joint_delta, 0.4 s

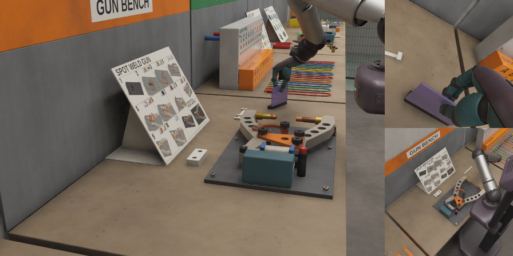R joints 29 71 -51 88 -66 -57 72, 415 -476 76, 5 -2 -100, 92 -40 6, 0, tips 16 42 124, 24 55 125, 10 55 125, -10 40 61, -21 40 55. Torso joints 804. Base. Camera 192 1223 487, 31 -89 -32, -95 -32 -1

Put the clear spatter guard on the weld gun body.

R477445466546434412445500t503531483i496485493m496485492r500501496l500501497 B500500500
